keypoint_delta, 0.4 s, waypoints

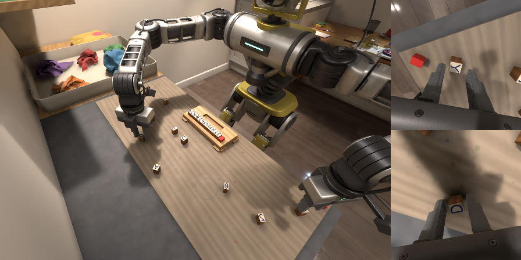R -183 477 418, -1 100 0, 96 0 -27, 31. L 293 444 162, 0 100 0, -99 0 -13, 32. Base. Camera 513, 1 73 68, 100 -2 0

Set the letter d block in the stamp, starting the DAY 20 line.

R500500500530500492470500509 B500500500
